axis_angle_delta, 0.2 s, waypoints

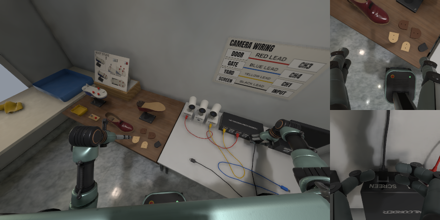R 420 -659 60, 8 -1 -100, 39 92 2, 33, tips 0 -26 130, 12 25 131, -12 24 131. L 421 248 235, 42 0 -91, 0 -100 0, 126, tips 0 75 145, 12 -74 147, -12 -74 147. Base. Camera 130 -6 786, 65 -4 -76, -6 -100 0

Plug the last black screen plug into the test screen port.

right position: -1.9 2.9 1.6; rotation: 0.14 0.00 0.99 4.0; gripper: 3.2; thumb: 0.0 0.0 0.0; index: 0.0 -0.1 0.0; middle: 0.0 0.1 0.0
left position: 0.0 0.0 0.0; index: 0.0 0.0 0.0; middle: 0.0 0.0 0.0
base: 0.0 0.0 0.0
